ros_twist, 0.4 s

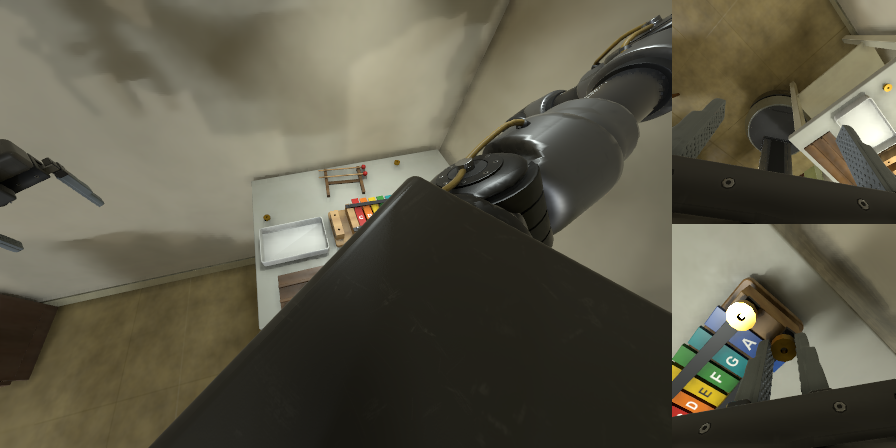R 68 -752 80, 0 0 -100, -94 -34 0, 23. L 590 101 374, 0 0 -100, 0 -100 0, 110. Base. Head -49 57. Camera 96 -53 687, 36 -41 -84, -75 -66 0

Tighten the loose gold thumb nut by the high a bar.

right_twist: {linear: {x: -0.001, y: -0.001, z: 0.001}, angular: {x: 0.00, y: 0.00, z: -0.11}}
right_gripper: {position: 0.038}
left_twist: {linear: {x: 0.000, y: 0.000, z: 0.000}, angular: {x: 0.00, y: 0.00, z: 0.00}}
left_gripper: {position: 0.110}
cmd_vel: {linear: {x: 0.000, y: 0.000}, angular: {z: 0.000}}
head: {pan: 0.00, tilt: 0.00}
